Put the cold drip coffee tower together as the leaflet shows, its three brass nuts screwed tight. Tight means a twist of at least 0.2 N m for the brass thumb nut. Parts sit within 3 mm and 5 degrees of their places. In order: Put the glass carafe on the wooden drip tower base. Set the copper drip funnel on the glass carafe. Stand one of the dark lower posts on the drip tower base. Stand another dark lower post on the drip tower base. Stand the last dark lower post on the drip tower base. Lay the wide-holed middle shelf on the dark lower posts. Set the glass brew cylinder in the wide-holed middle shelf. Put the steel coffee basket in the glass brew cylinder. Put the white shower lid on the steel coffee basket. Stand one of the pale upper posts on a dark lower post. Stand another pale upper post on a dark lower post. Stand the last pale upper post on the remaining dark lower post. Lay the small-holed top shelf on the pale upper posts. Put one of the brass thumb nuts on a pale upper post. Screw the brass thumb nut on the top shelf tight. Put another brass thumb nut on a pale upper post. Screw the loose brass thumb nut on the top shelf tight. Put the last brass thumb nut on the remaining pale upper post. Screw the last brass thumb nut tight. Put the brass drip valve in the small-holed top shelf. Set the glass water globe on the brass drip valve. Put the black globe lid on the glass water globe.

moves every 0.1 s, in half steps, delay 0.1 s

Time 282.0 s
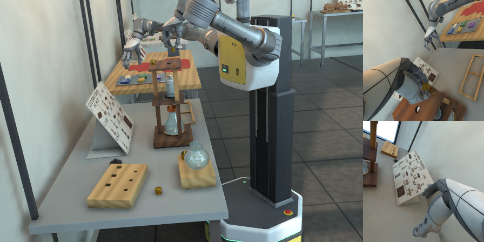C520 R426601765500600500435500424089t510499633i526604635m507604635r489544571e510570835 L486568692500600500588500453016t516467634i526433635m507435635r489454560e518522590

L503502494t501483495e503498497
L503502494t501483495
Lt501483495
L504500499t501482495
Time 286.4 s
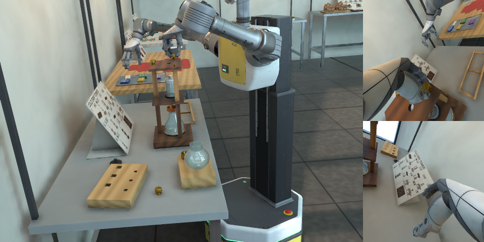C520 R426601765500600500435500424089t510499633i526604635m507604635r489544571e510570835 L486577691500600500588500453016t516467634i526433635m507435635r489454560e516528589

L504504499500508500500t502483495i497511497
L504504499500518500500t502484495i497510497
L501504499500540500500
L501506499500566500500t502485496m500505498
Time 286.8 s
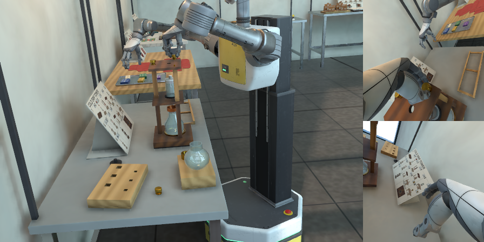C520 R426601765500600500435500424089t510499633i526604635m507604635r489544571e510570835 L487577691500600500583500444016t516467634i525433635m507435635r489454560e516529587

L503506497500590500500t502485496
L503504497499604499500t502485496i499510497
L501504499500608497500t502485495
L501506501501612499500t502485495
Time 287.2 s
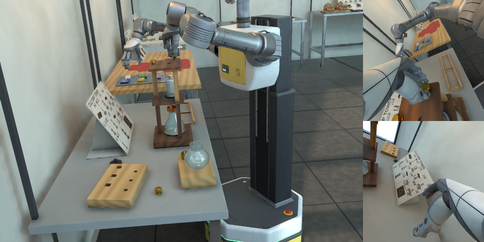C520 R426601765500600500435500424089t510499633i526604635m507604635r489544571e510570835 L486577691499600499530499405016t516467634i525433635m507435635r489454560e515539582

L503506503501612499500t502485495
L504504502499610499500t502485496
L504504502499598499500
L503504500499580499500
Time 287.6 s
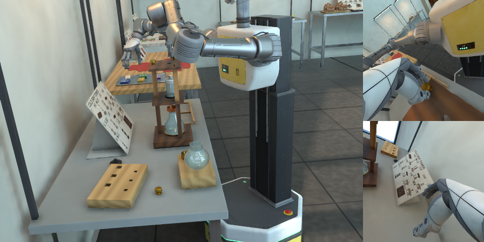C520 R426601765500600500435500424089t510499633i526604635m507604635r489544571e510570835 L486577691499600500452500412016t516467634i526433635m507435635r489454560e505553593

L504504499499548499500
L504504499499518499500
hold
hold
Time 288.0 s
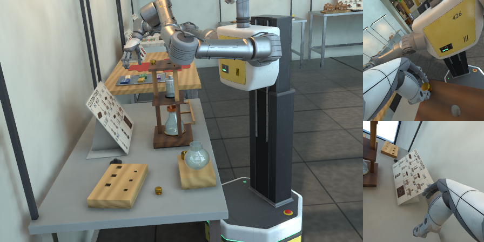C520 R426601765500600500435500424089t510499633i526604635m507604635r489544571e510570835 L486577692500600501429500430016t516467634i526433635m507435635r489454560e500556603

L503502497499476501500t501488497i498507498m500503499
L503498497499448501500t500496499i499502499m500501499e522482454
L503498497500418500500t500501500i500499500m500499500
L503500497501394501500
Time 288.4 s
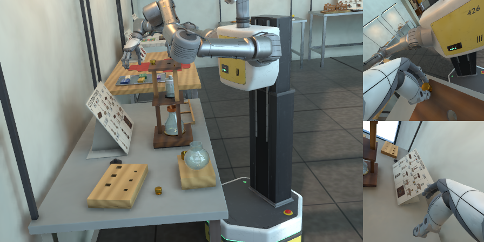C520 R426601765500600500435500424089t510499633i526604635m507604635r489544571e510570835 L486577692500600499449499414018t516468634i526433635m507435635r489454560e502554598

L504498496501384501500t500501500i500499500m500499500
L506498497501384501500m500499500
L506498500503386503500t500502500i500497500m500497500
L506498500503390503500t499504500i500496500m500496500
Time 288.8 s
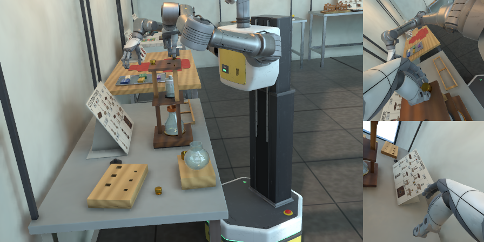C520 R426601765500600500435500424089t510499633i526604635m507604635r489544571e511570836 L486577691501600498531498405021t515470634i526431635m507433635r489454560e513541584

L506498500503408503500
L503498500503430503500t500501500m500497500r500501503
L503498500503460503500m500497500r500502506
Lr500503507
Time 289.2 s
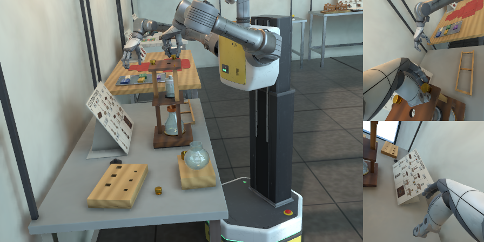C520 R426601765500600500435500424089t510499633i526604635m507604635r489544571e510570835 L486577692500600500580500440029t515473634i526427635m507429635r489454561e518528586

Lr500502507
Lr500501505
Lr500500504
Le483528502
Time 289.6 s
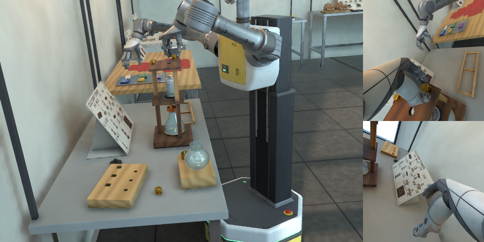C520 R426601765500600500435500424089t510499633i526604635m507604635r489544571e510570835 L486577691500600501582500442029t515472634i526427635m507427635r489457570e518527587

Le466564505
Le459584506
Le459588514
Le467572515
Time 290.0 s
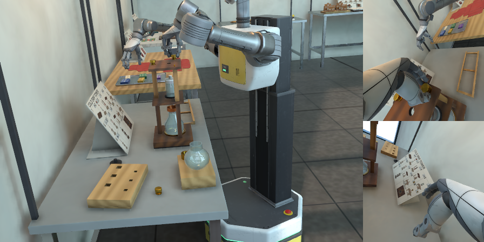C520 R426601765500600500435500424089t510499633i526604635m507604635r489544571e510570835 L486577692500600501582501442029t515472634i526427635m507427635r489457571e513538587

Le481540512
hold
L504498499
hold
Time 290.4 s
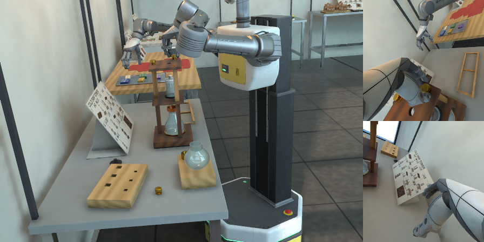C520 R426601765500600500435500424089t510499633i526604635m507604635r489544571e510570835 L486577692500600501582501442029t515472634i526427635m507427635r489457571e508547589

hold
L501498499500488500500t501497500i500503500m499502500
L503498500500480500500t501495500i500505500m499504500
L504498502500484500500t501495500i500505500m500504500
Lt501496500i500505500m500504500
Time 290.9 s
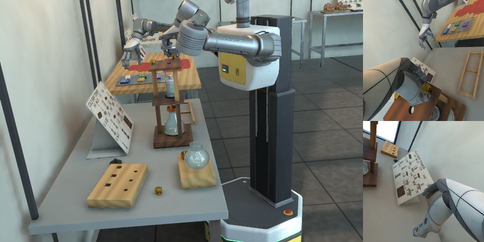C520 R426601765500600500435500424089t510499633i526604635m507604635r489544571e510570835 L486577692500600501586500448025t515470634i526430636m507428635r489457571e508546590

Lt500501500i500506500m500504500
L503500497500502500500t500501500i500501500m500504501
L504502499500508500500m500504500
L504506499500518500500m500505500
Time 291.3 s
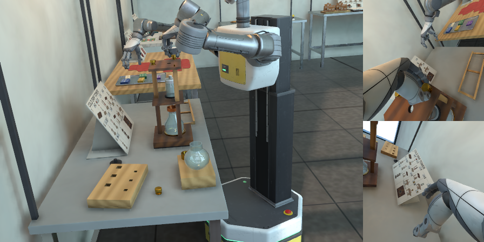C520 R426601765500600500435500424089t510499633i526604635m507604635r489544571e510570835 L486577692500600500587500451020t515470635i526434636m507433635r489457571e508545590

L503504497499540501500t501495499i499504499m500501499
L503502497500564500500t501489497i499507498m500503498r500500498
L504500499500586500500t502484496i499509498m500505498r500500497e501558480
L503500500500602500500t501484496i498509498m500505498r500500497
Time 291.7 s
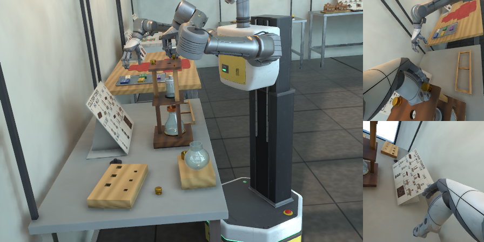C520 R426601765500600500435500424089t510499633i526604635m507604635r489544571e510570835 L486578691500600500569500428019t515469634i526433636m507436635r489457571e509551587

L503500500501608499500t501485496i498510497r500500497
L503500500501610499500t501485496r500500497e472550537
L503500500499610499500t501486496r500500497
L503500500499608499500t501485496r500500497
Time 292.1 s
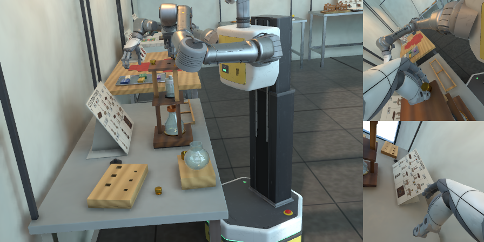C520 R426601765500600500435500424089t510499633i526604635m507604635r489544571e511570836 L486578691499600500498500400017t515468634i526434636m507436635r489457567e506562589

L503500500499596499500t501485496r500499497
L503500500499578499500t501485496r500499497
L504500499499546499500t501485496
Lt501485496r500499498
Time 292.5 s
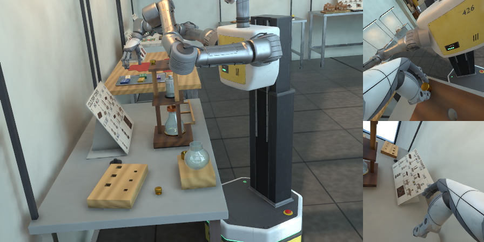C520 R426601765500600500435500424089t510499633i526604635m507604635r489544571e511570835 L486578692500600501434500425017t515468634i526434636m507436635r489456563e499566604

Lt501485496
Lt501485496r500499499
Lt501485496r500498499
L503500500500498500500t500489497i499507498m500503499r500499499
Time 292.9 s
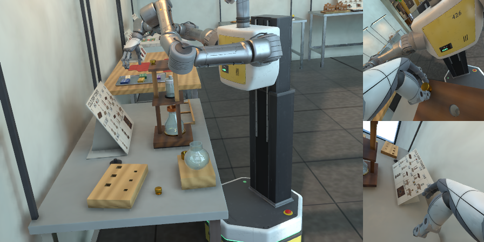C520 R426601765500600500435500424089t510499633i526604635m507604635r489544571e510570835 L486578691500600500429500430017t515468634i526434636m507436635r489455561e498566606

L503496500500480500500t500496499i500502499m500501499r500501500
L504494499499454501500t500501500i500499500m500499500
L504494496499426501500
L504496496501404501500t500501500i499499500m500499500
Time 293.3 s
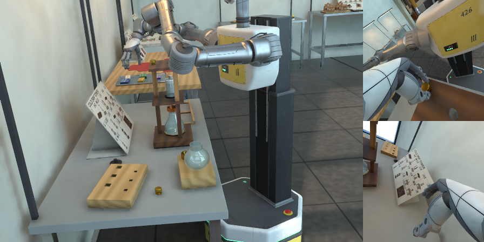C520 R426601765500600500435500424089t510499633i526604635m507604635r489544571e511570835 L486578692500600499442500419019t515469634i527433636m507435635r489455561e500565602

L504496499501394501500
L504498499501392501500t500503500i500497500m500497500
L503498500503394503500t499504500i500494500m500493500r500501503
L504498502503394503500m500493500r500501506e520448484
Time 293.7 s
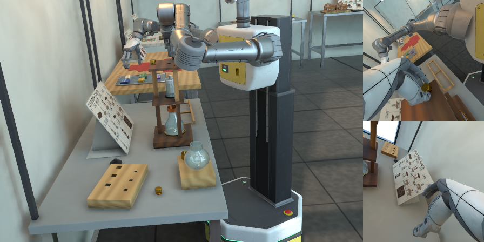C520 R426601765500600500435500424089t510499633i526604635m507604635r489544571e511570836 L486577691501600498513498401022t515471634i526431636m507433635r489455561e507557588

L506498500501394501500t500501500i500497500r500501506
L504498499501392501500t500498500r500501506
L503496500500392503500r500500505
L504496502500396503500
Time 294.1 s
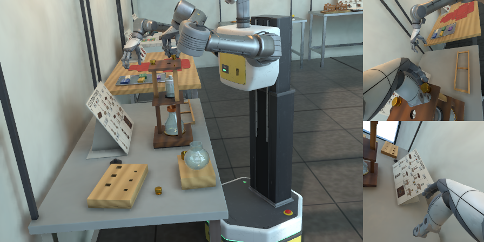C520 R426601765500600500435500424089t510499633i526604635m507604635r489544571e510570835 L486578691501600500580499440031t515474634i526426636m507426635r489457567e510544588

L504496502500414503500
L501498499498438504500
L503498497497466503500
hold
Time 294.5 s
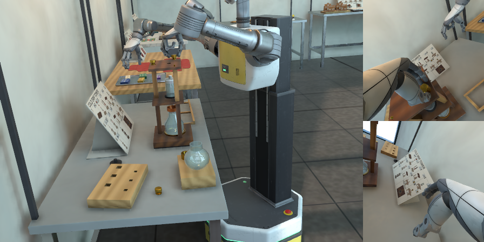C520 R426601765500600500435500424089t510499633i526604635m507604635r489544571e510570835 L486577692500600501600500498029t515472634i526426636m507426635r489456571e508530601

hold
hold
L503498500500490500500t500498500i500504500m500501501
L503498500500480500500t501494500i500507500m500504501e502478520
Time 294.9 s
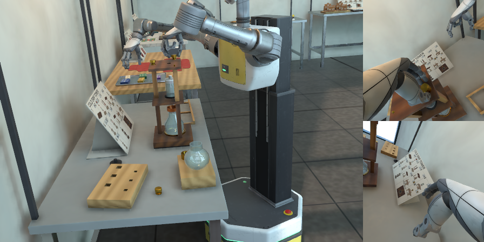C520 R426601765500600500435500424089t510499633i526604635m507604635r489544571e510570835 L487577691500600500600500503029t515472634i526426636m507426635r489456571e508529602

L503498500500484500500i500507499m500505500
Lt501495500i499507500m500506500
Lt500501500m500506500
Lt500496499i499502499m500502499
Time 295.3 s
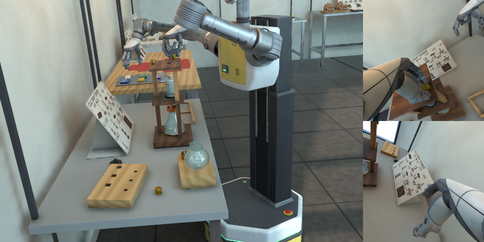C520 R426601765500600500435500424089t510499633i526604635m507604635r489544571e510570835 L487577692500600500599500513020t515468635i526433636m507430636r489456571e509526605

L504502499500506500500t501489497i499503498m500502498r500500499
L503506500500518500500t502483495i499504498m500504497r500500497
L503504500500540500500t502483495i499507498m499506497
L503502497500562500500t501485496r500500497
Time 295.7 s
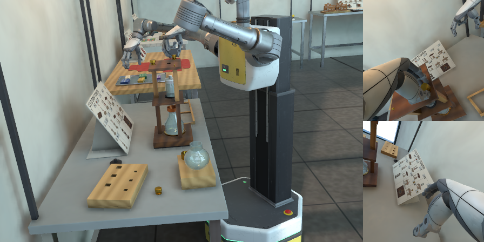C520 R426601765500600500435500424089t510499633i526604635m507604635r489544571e510570835 L486578692500600500600500507018t516467634i525433635m507432635r489456570e509527604

L503504497500582500500t501486496r500500497
L503502497501596499500t501486496m500506498r500500497
L503502497501602499500t501486496r500500497
L501504499503602500500t501486496r500499497
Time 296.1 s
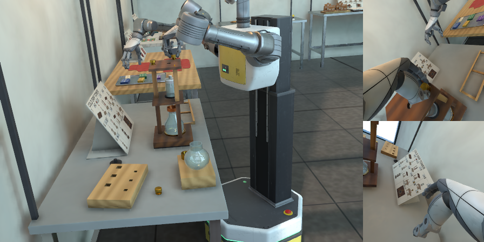C520 R426601765500600500435500424089t510499633i526604635m507604635r489544571e510570835 L487578692500600499588499452017t516466634i526434636m506432635r489456566e510539591

L501504499503602500500t500486496r500499497
L501502499501602499500t500486496r500499497
L501502499501602499500t500486496r500499498
L501504499501604499500t500486496
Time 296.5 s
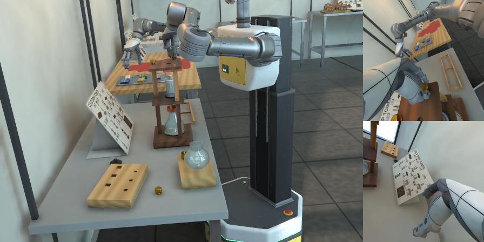C520 R426601765500600500435500424089t510499633i526604635m507604635r489544571e510570835 L487578691500600499531499405017t516466634i526434636m506432635r489455562e510552585

L503504500501604499500t500486496r500498499
L503502500500602500500t500486496
L503502500499590499500t500486496e464516573
L504502502499574499500t500486496
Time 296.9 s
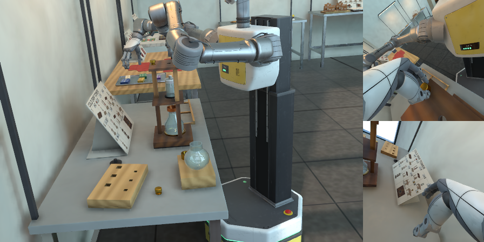C520 R426601765500600500435500424089t510499633i526604635m507604635r489544571e510570835 L486578691499600500457500410017t516466634i526434636m506432635r489453560e503560595

L504502502499544499500t500486496e485498539
L503502500499516499500t500486496
Lt499486496
Lt499486496
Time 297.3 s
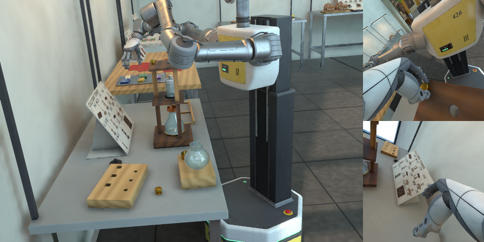C520 R426601765500600500435500424089t510499633i526604635m507604635r489544571e511569835 L486578692500600500429500430017t516466634i526434636m506432635r489453560e499560604

L503502500500498500500t499490497i499506498m500504499
L503498500500480500500t500496499i500502499m500501499
L501496499499458501500t500501500i500499500m500499500
L503496497499432501500
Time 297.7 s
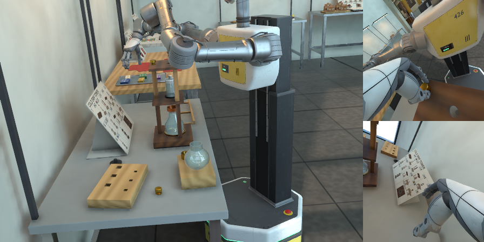C520 R426601765500600500435500424089t510499633i526604635m507604635r489544571e511569835 L486578692500600500433500426018t516467634i526434635m506431635r489453560e500560602

L504496499501412501500t500501500i500499500
L506498497501404501500i500499500m500499500
L504498499501402501500t500503500i500497500m500497500
L503498500501402501500t499503500i499496500m500496500
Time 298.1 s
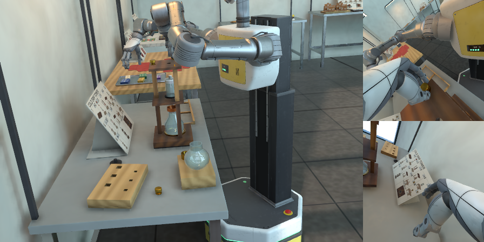C520 R426601765500600500435500424089t510499633i526604635m507604635r489544571e511570836 L486577691500600499486499401021t515468634i526432636m506430635r489453560e507554589

L504498502503402503500m500498500
L506498500503402503500i500497500r500502505
L504498499503406503500r500503507
L503498500501422501500r500503507
